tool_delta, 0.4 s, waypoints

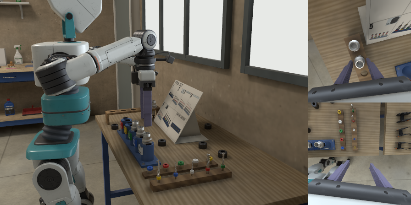R -30 290 955, 0 100 0, 15 0 -99, 80. L -73 467 1890, 0 100 0, 16 0 -99, 54. Base. Camera 580, 0 24 97, 100 1 0

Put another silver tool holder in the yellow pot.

R500500500 L500500500500500500460 B500500500
